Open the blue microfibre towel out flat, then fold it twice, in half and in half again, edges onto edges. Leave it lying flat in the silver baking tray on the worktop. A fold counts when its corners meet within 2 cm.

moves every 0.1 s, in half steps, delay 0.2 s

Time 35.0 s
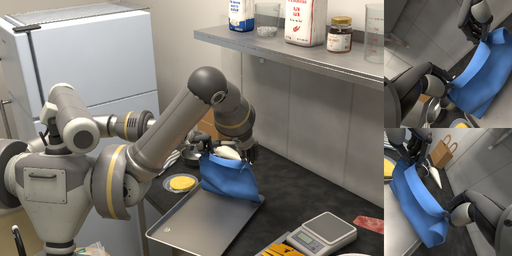C524 R535673571510599506522492597000t517540601i520552606m503544604r489542602l477544592e505578494 L503673591519596523424529441000t518459601i523449607m504456604r490460602l476458592e398639584

R463530436490496503500 L467530437477492528500
R467536448485498507500 L468536447476496524500e510506493
R472538459478500511500 L471534455477500520500e504510499
R479534467478500511500e475476558 L475530462480500515500e500514500
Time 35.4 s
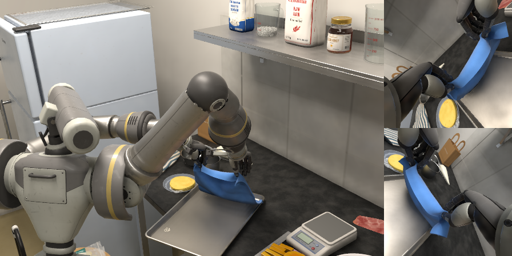C524 R527679558508600500520498598000t517540601i520552606m503544604r489542602l477544592e505578485 L495679578498600508424504435000t517459602i523449607m504456604r490460602l476458592e401639583

R481528473483500512500e487490540 L480526469482500510500
R485526473487500511500e498498520 L485522471484500509500
R483532468484500509500e503504524 L483528468484500509500
R478544463478500511500e507508536 L477544461479500513500
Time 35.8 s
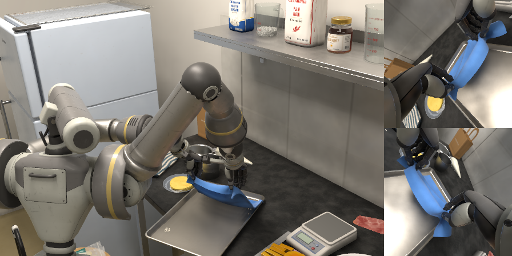C524 R522685551500599487519513597000t517540601i520552606m503544604r489542602l477544592e501575493 L490685569488599494425487436000t517459602i523449607m504456604r490460602l476458592e401642583

R475556462475500514500 L474558458475500514500
R478566463474500517500 L477568461474500517500
R482570470479500513500 L482570470479500513500
R488568481486500509500 L487568479486500509500
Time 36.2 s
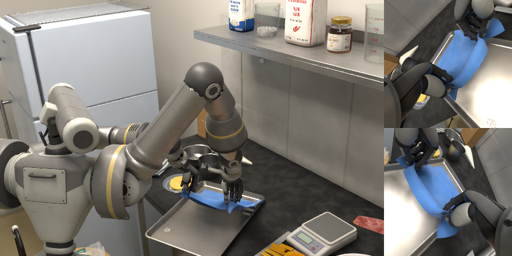C524 R517697542489595469517532593000t517540601i520552606m503544603r489542602l477544592e505578504 L484697560477594476427467440000t517459602i523449607m504456604r490460602l476458592e401651582

R492558488 L491558486493500504500
R496544493498500501500 L496546493
R499528498 L499532498
R500514500
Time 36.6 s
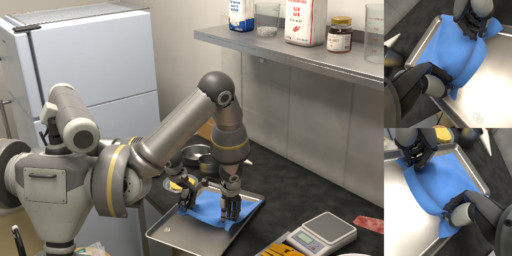C524 R515709538485592463515539591000t517540601i520552606m503544603r489542602l477544592e511585509 L482709556473592470429460442000t517460602i523449607m504456604r490460602l476458592e401658581

R500504500 L500504500
hold
hold
hold
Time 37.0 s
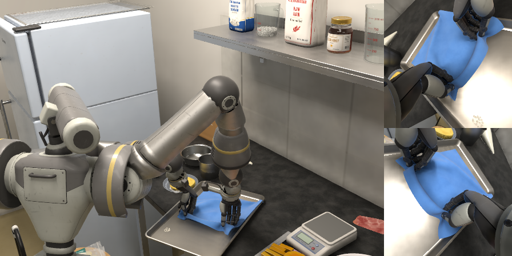C524 R515711538486592463515539591000t517540601i520552606m503544603r489542602l477544592e513588509 L482711556473592470429460442000t517460602i523449607m504456604r490460602l476458592e400660580

R499500498511500494500 L499500498510500493500
R499502496521500487500 L499500496521500487500e490514503
R498502494526500483500 L498502494527500485500e489528497
R499504496526500483500 L499506496527500485500e490534495
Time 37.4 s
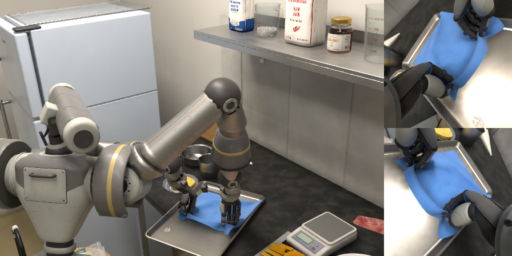C524 R515712538488594468516534593000t517540601i520552606m503544603r489542602l477544592e514589506 L482712556477594475427466440000t517460602i523449607m504456604r490460602l476458592e400660581

R497506499527500485500 L497506499527500485500e490534495
R497508497527500485500 L497506497526500483500e491536492
R497506497526500483500 L499504496526500483500e491536490
R497504499525500486500 L499504496525500486500e494536487
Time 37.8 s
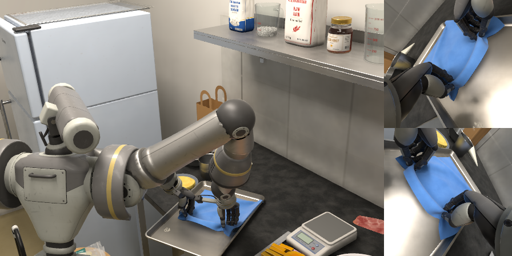C524 R515713538500599487519513597000t517540601i520552606m503544604r489542602l477544592e521597487 L482713556488599494425487435000t517459602i523449607m504456604r490460602l476458592e398666580

R498504501516500491500 L499506498516500491500e494530489
R500506500t499520489 L500508500e497524490
R499506496t498514494i497483494m500497499r500501500l499502500 L498506501t498486493i493518493m500504498r500498500l500498500e498520492
R498504494t497500500i497491497m500502500r500505500l500504500 L497504497t497499499i494511496m499500499r500495500l500495500e497520490
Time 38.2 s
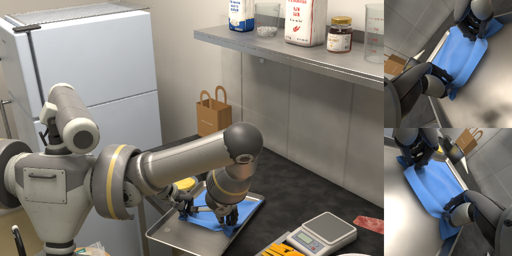C524 R514713539509600501519497598000t517540601i520552606m503544604r489542602l477544592e524606473 L482713556497600508424503435000t517459602i523449607m504456604r490460602l476458592e396675578

R498504494t496488503i498499499m500507501r500508500l500507500 L496506495501500502500t496512503i496502499m499494501r500492500l500491500e497520490
R498504494t496490503i499495498m500504501r500505500l500504500 L496504495t497510503i498505498m500496501l499495500e497518490
R498504492t496487503i500499499m501506502r500506500l500507500 L494504495t496515503i498501498m500493501r500493500l500494500e498514494
R498502492t497490502i500499500m500502501r500503500l500504500 L495504497i498502498m500497500r500497500l501497500
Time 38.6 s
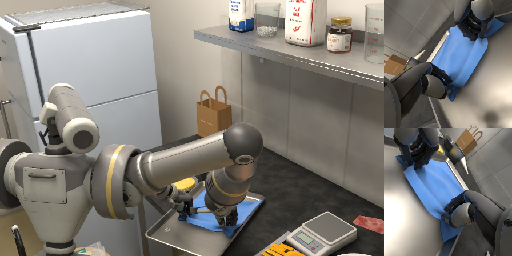C524 R514714538509600501519497598003t515535603i518551606m503548604r489548602l477549592e523606473 L481714555497600508424503435000t515464603i519449607m503453605r490454602l477452592e395678576

R498502492t498487501i500504500m500505500r500505500l500506500 L497504497t498512501i499497499m500494500r500495500l500495500
R498504494t499491501i500501500m500500499r500501500l500501500 L496504495t499508501i499498500r500498500l500498500
R498504492t500490500i500504499m500503500r500503500l500503500 L496504493t500510500i500494500m501495500r500495500l500495500
R498504492t501493500m500501500r500501500l500501500 L496504495i501496500m500499500r500497500l500497500
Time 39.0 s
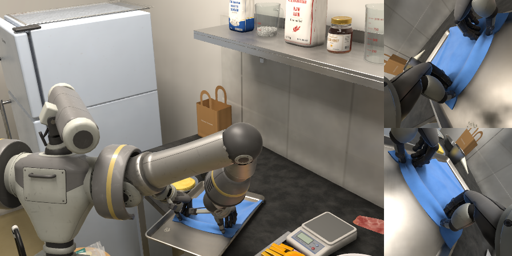C524 R513714537509600501520497598015t511525605i518552605m503553605r489553602l477555592e523606472 L481714554497600508424503435013t511474604i517450604m503447605r490448602l477447592e395679575

R498504492t502490500i500506499m500505500r500505500l500505500 L496504495t501511500i501494501m500497500r500494500l500494500
R498504494t502488499i500507500m500507500r500507500l500507500 L496504495t501513500i501493501m500494500r500492500l500492500
Rt502486499i500508501m500510500r500509500l500509500 Lt501515499i500491500m500492500r500491500l500491500
R499502498t502488499m500507500r500507500 L500502500t501512499i500494500
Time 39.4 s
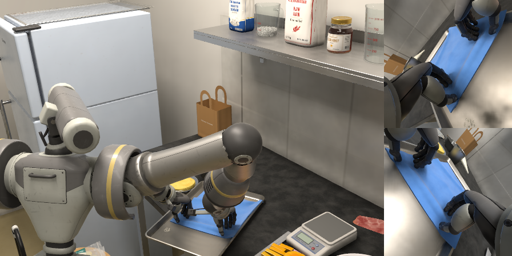C524 R513714535509600501520497598025t511518604i518557604m503556605r489556602l477558592e523606472 L480714553497600508424503435026t512482604i518443605m503443605r490443602l477442592e395680575

R499490498t501491500 L500490500t501509500
R499476498t500495501i500499500m500499500r500501500 L498476501t500504501i500501500m500501500r499500500l501500500
R500468500t500511500i500493499m500496499r500496500l500496500 L498468501t500486500i500507499m500504499r500504500l500504500
R505470503t501526497i499488497m500493498r500493500l500493500 L500468500t501471496i500513497m500507498r500507500l500507500
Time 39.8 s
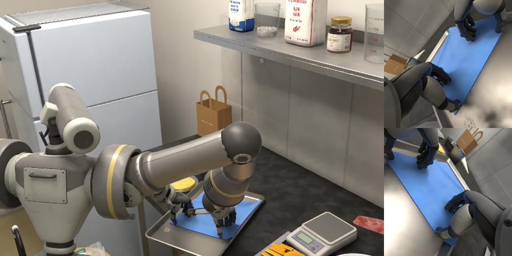C524 R512711535509600501520497598045t513506604i518563605m503564605r489564602l477565592e521603471 L480711553497600508424503435046t513495604i518437605m503437605r489436602l477434592e396679575

R505482503t499501500i500503500m500502500r500501500l500502500 L502480499t499499500i500497500m500498500r500499500l500499500
Rt499495501 Lt499505501l500496500
Rt499496501i500507501m500504501 Lt499507502i500493502m500497502r500497500l500497500
Rt500499501i500503501m500502501 Lt500502501i500497501m500498501r500498500l500498500
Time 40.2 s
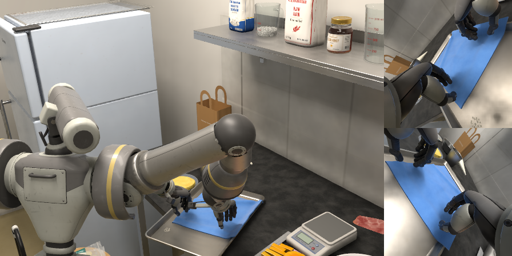C524 R513707535509600501520497598029t513518603i517559604m503561604r489561603l477563592e519599470 L480707553497600508424503435027t513480604i518442604m503439604r489439602l477437592e396677576

Ri500501500 Lm500499500
Lt500501500i500499500
L500502500
hold
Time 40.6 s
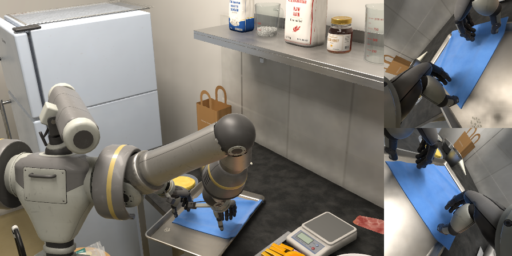C524 R513707535509600501520497598037t513514605i517564605m503564606r489564602l477566592e519599470 L480707553497600508424503435037t512486605i518436606m503436605r489436602l477434592e396677576

hold
hold
R497512499t500501499m500499499l500499499 L502514499t500499500i500501500r500501500l500501500
R499526498t500502500i500499501m500498500r500499500l500500499 L504528499m500501500
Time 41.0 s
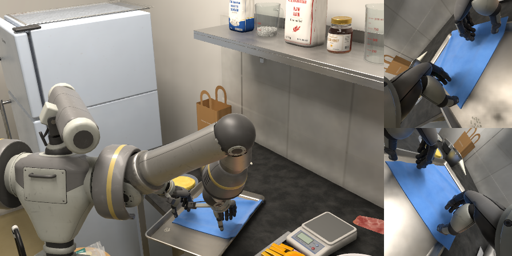C524 R513707535509600501520497598037t513514605i518564605m503564606r489564602l477566592e519599470 L480707553497600508424503435037t512486605i518436606m503436605r489435602l477434592e396678576

R502534499i500499500l500499500 L503536497e499510496
R503532501 L503532497t500499500
R500520500 L502520499
Rt500502500i500498500m500498500r500498500l500498500 Lt500498500i500502500m500501500r500502500l500501500
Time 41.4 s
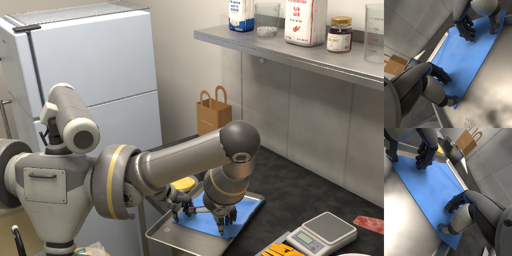C524 R513713535509600501520497598034t513516605i517563605m503563606r489564602l477566592e522605471 L480714552496600508424503435036t512485605i518437606m503437605r489436602l477435592e396680575

R503506501t501505499m500498499r500495500l500495500 L501506504t501495499i500503499r500505500l500505500
R506506505t502515497i500492499m500495499r500493500l500493500 Lt502484496i500509498m500504499r500506500l500506500
Rt503526492i500487497m500492498 L502506506t503473492i499514497m500507498l500505500
R504504505t503528490i500485496m500491498r500496500l500496500 L504504505t504472490i499515496m500508498r500503500l500504500
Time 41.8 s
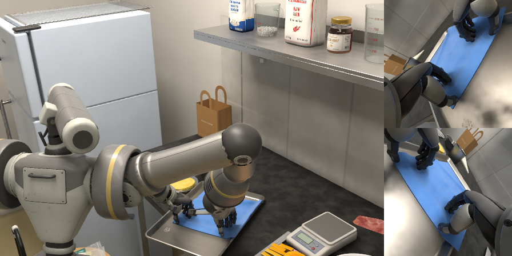C524 R513714535509600501520498598026t512521604i518560605m503560605r489559603l477561592e523606471 L481714552496600508424502435028t512480603i518441605m503438605r489441602l477439592e396680575

R504502505t502520491i500487496m500492497r500496500l500496500 L504502505i500512497m500507499r500504500l500504500
R504500505t501512495i499490497m500494499r500495500l500495500 Lt502489495i500510497m500506499r500505500l500505500
Rt501512495i499489497m500495499r500495500l500495500 L501500504t501488495i500511497m500506499r500505500l500505500
R503502503i499488496l501496500 L502502506t501487494i499512496m500505499r500505500l500505500
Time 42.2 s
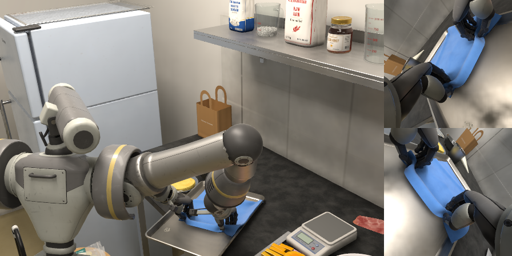C524 R514714536509600501520497598000t514539599i518552603m503551603r489554603l476556592e523606472 L481714553497600508424503435001t514462599i518449603m503447603r489445602l477443592e396680575

R503502503t502514493i499486496m501495499r500496500l501496500 L502502506t501486494i499513496m500505499
R503502503m501495499 L502502506t501486493i499514495m500505499r500503500l500503500
R503502503t502515492i500485495m501494498l500498500 Lt502485493r500503500
R503502503t502516492i500485495m500494498r500497499l500498500 L502502506i500515494m500505498l500502500
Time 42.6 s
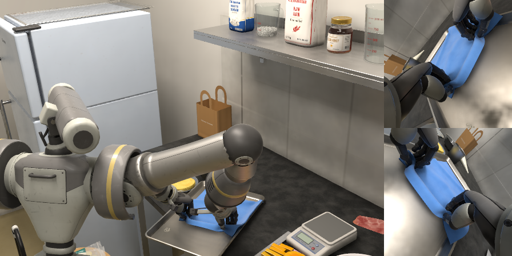C524 R514714537509600501519497598000t514539600i517551604m504549604r489549603l477550592e523606472 L482714554497600508424503435000t514461600i517449604m503450603r489450602l477449592e396680575

R504502505m500494498l500498500 L504502505t502484492i500516495m501505498r500502500l500502500
Rt502517491i499484494m500494498 Lm501506498
Rt502518491m500493498r500498500l500498500 L501504502t501483491r500502500l500502500
Li498517494m500506498
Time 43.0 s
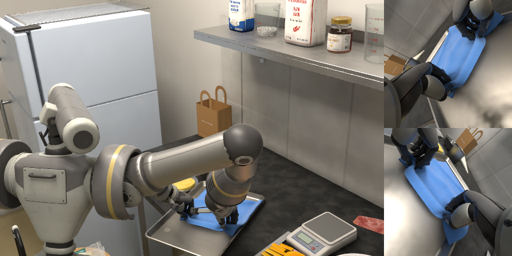C524 R515714538509600501520497598000t514539600i518551605m503548604r489546602l477548592e523606472 L482714555497600508424503435000t515461600i519449605m504451604r489453603l477451592e396679575

Ll500502500
Rt501519490i498483493m501493497r500499500l500499500 Lt501481490i498517493m500507497r500501500
Ri498482493r500499500l500499500 Lr500502500
Li498517493l500501500
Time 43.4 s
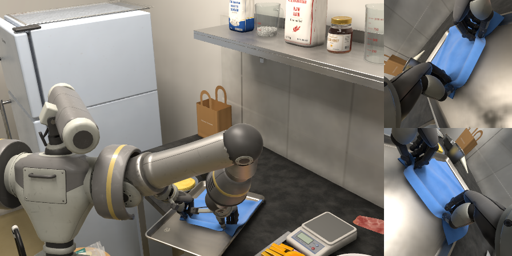C524 R515714538509600501520497598000t515539601i519551605m503547604r489545602l477546592e523606472 L482714555497600508424503435000t515462601i519450605m504452604r489455603l477453592e396679575

Rr500499500l500499500
R503502501r500499500 L500502500
R503486503t501520489 L503486503
R504466507 L507466508m500507497
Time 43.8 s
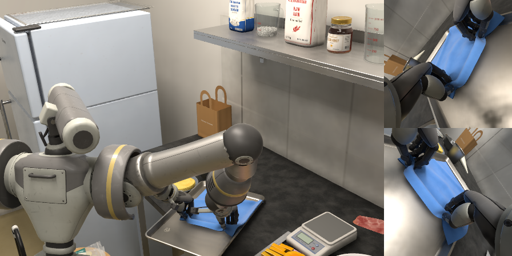C524 R515714538509600501520497598000t515539601i519551605m504547605r489544602l477545592e523606472 L482714555497600508424503435000t516462601i519450605m504452604r489456603l477454592e396679575

R509448516r500499500 L510448518t501480489
R515442527 L515442529500502500500l500501500e511460513
R526446542m500492496 L525448545i497518492e510440520
R534456554 L533458559e512426524
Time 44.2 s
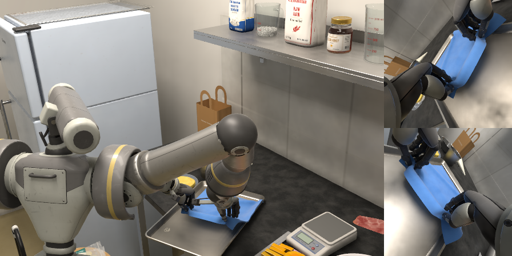C524 R517704541509600501520497598000t515539601i519551606m504547605r489543602l477545592e519597473 L484704558497600508424503435000t516461601i519450606m503453604r489456603l477455592e398674577

R537474564 L540472565500502500500r500501500e512432519
R538494568i498481493l500499500 L541490569e513458506
R540514567 L541512569e513486496
R538530561 L538530566e513502489
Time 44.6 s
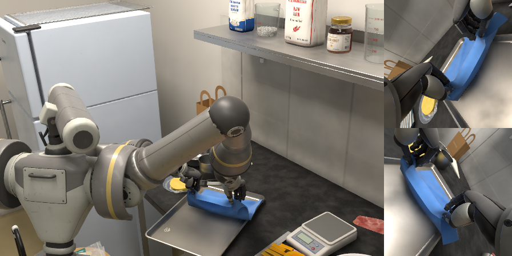C524 R524698554509600501520498598000t515539601i519551606m503546604r489543602l477545592e518592484 L492698572496600508423503436000t513461601i514449605m503453604r489457603l477455592e401661580

R531540551i496481492m501493497 L532542555500502500500
R525546540t501521489r500499500 L524548543
R517542526 L515546529
R509534516l500499500 L509538516
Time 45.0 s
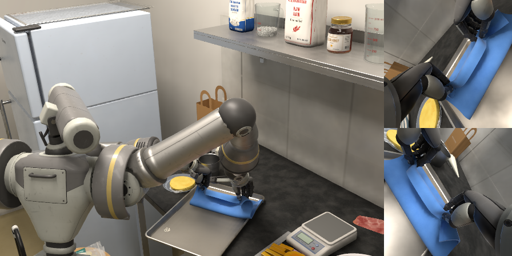C524 R531705564509600501520498598000t515539601i519551606m503545604r489543602l477544592e522598492 L499704582496600508423502437000t513461601i514449605m503453604r489457603l477455592e403662578

R504518507t502521488i499480491m500492496 L504522507
L501508502
hold
Ri502479492
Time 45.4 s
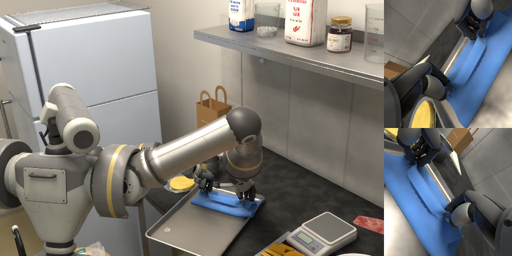C524 R533711567509600501520498598000t514540602i516552606m502546605r489542602l477543592e526605496 L501711586496600508423502437000t513461601i514449605m503453604r489457603l477455592e405665576

hold
hold
R501500502t502515492i503482493m502495497r500501500l500501500 L500500500500502500500t502486493i503516494m501505498r500498500l499499500
R501498504t500503499i503489497m502499500r500504500l500504500 Lt500498500i503508498m501500500r500495500l499495500
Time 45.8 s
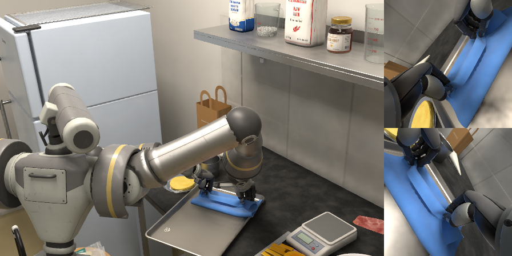C524 R533710567509600501520497598000t513540602i514552606m502545604r489542602l477543592e526605496 L501711585496600508423502437000t513461601i514449605m503453604r489457603l477455592e405665576

R502498506504500499500t499489503i502498499m501505501r500509500l500509500 L503500501501500497500t499511503i502499500m501495501r500492500l500492500
R501500508507500496500t498491503i501496499m501502501r500506500l500505500e505510494 L505500503505500496500i501501500m500497501r500494500l500495500
R503500510509500495500t497487502i501499499m500506500r500507500l501505500e507516489 L508500506511500494500t497514503i501497500m500495501r500493500l500494500
R506500513511500494500t498494501i501499500m500502500r500501500l500502500 L509500510512500492500t499506501i500499499m500499500r500498500l500498500
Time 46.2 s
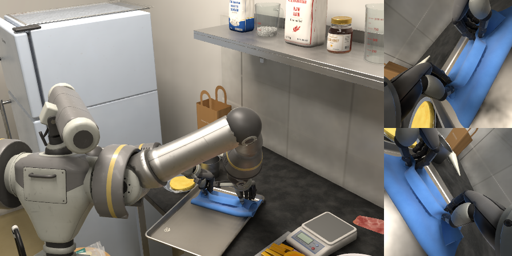C524 R533710568510599503520495598004t514533604i517550606m503548606r489549602l477550592e526606495 L501711586498599510422505437007t514469603i517450606m504449605r489450602l477449592e404665576

R511498515514500491500t499495500i500504500m500504500r500504500l500505500 L512500513514500491500t499505501i500496500m500496500r500496500l500495500
R512498517516500491500t500500499i500501500m500501500r500501500l500502500 L514500517516500491500t500499500i500499500m500499500r500499500l500499500
R515498520516500491500t500497500i500505500m500503500r500504500l500505500 L516498522516500491500t500503500i500496500m500496500r500496500l500496500
R517498522516500491500t501500500i500501500m500501500r500501500l500501500 L514498525516500491500t500500499i500499500m500499500r500499500l500499500
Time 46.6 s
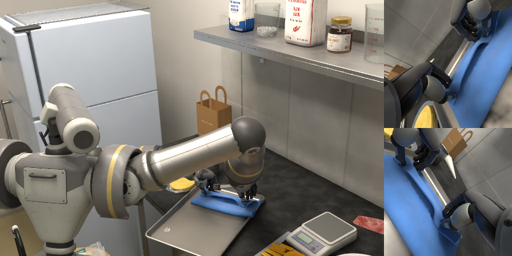C524 R535710571515598511519486597013t512526605i518551605m503552606r489552602l477553592e528610492 L503710588503598519423514438016t512476605i518447605m503446605r489446602l477445592e405666576

R520496523516500491500t500496500i500504500m500504500r500504500l500504500 L514498525516500491500t500504500i500496500m500497500r500496500l500496500
R517496522516500491500t500494500i500506500m500506500r500506500l500506500 L514498523516500491500t500506500i500494500m500494500r500494500l500494500
R515492520516500491500t500491500i500510500m500509500r500509500l500509500 L511494522514500491500t500508500i500492500m500492500r500492500l500492500e502510493
R509486516512500492500m500507500r500507500 L510486518512500492500e499512492
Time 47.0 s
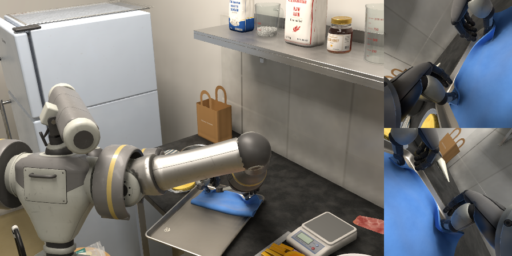C524 R539709577522594524517472594020t512523604i518556605m503556605r489556602l477558592e531621486 L507710594510594531424528441024t512479604i518442605m503442605r489442603l477440592e406666575

R505466509507500496500t500495500 L506466511509500495500e499506496
R503450503t500498500 L501450504
R500462500 L500462500
R500484500 L500484500
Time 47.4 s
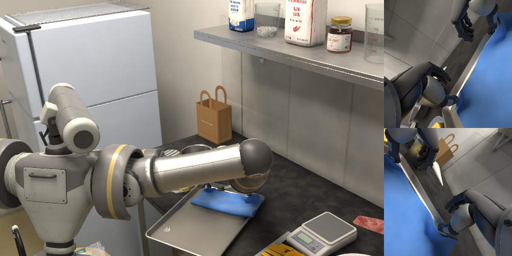C524 R541704579526592530516466593034t512516604i518563605m503563605r489563602l477565592e531622484 L509705597514592537425534443035t512484604i518437605m503437605r489436603l477435592e406668574

R500500500500500500500
hold
hold
hold
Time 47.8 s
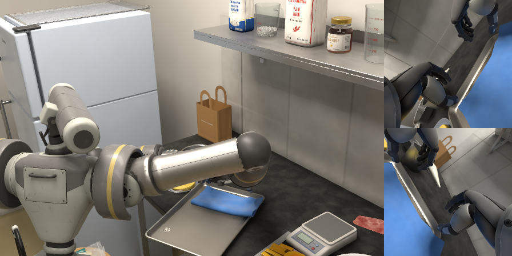C524 R541700579526592530516466592035t512516604i518563605m503563605r489563602l477565592e530618484 L509701597514592537425534443035t512484604i518437605m503436605r489436603l477435592e405666574

R520510498 L488472495494492502500
R540522494 L476440491489484504500e495466518
R539526492 L462418487487482504500e489438531
R527526493 L450414487487482504500e478416536
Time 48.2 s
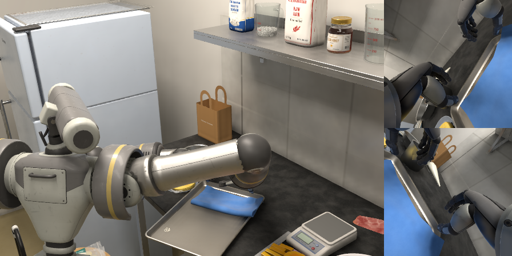C524 R543702579526592530516466593035t512516604i518563605m503563605r489563602l477565592e530619484 L507697596512593535428532439035t512484604i518437605m503436605r489436603l477435592e405666575

R516522497 L430420491487482504500e461414542
R507520496 L414432494487482504500e446420542
R502512499 L401450498487482504500e434428542
R500504500 L394460502487480504500t500501500l500499500e426440538
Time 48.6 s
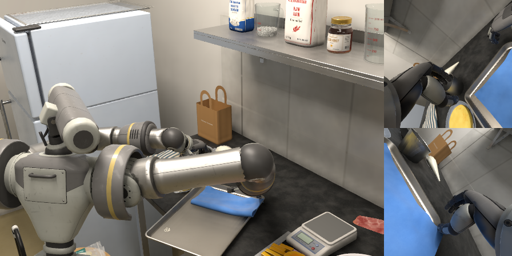C524 R549707578526592530516466592035t512516604i518563605m503563605r489563602l477565592e531624482 L494680594505596527436524427035t512484604i518437605m503436605r489436603l477435592e400650583

Rt500499500 L390470504485480507500e422446533
L399476505487484506500e424450526
L436486504490490503500e450470514
L475496502
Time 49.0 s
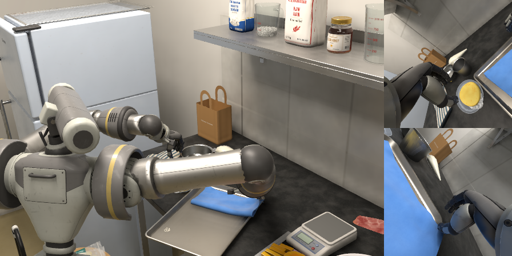C524 R549707577526592530516466593034t513517604i518563605m503563605r489563602l477565592e532625482 L470672594499598518446514417036t512485604i518437605m503436605r489436603l477434592e381634592

Rt500498501
Rt500497501
hold
R500500500t500497500 L494498502500498500500
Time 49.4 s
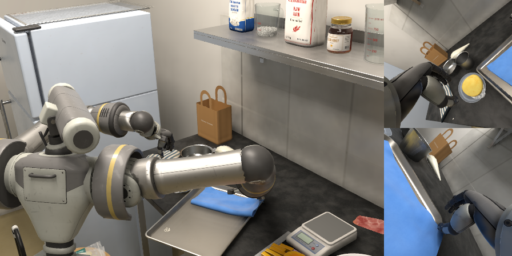C524 R549707577526592530516466593034t513517605i518563605m503563605r489563602l477565592e532626482 L466671594498599516448512416036t512485604i518437605m503436605r489436603l477434592e379633593

R497482499 L461492502494492502500
R491464497500504500500t500496500m500501500r500501500l500501500 L423484503490486503500i500499500r500499500
R475460500501526504500e488444523 L405480505489482504500e431488514
R463470501501548510500t500499500i500501500m500501500r500502500l500502500e489448543 L409480506487482504500
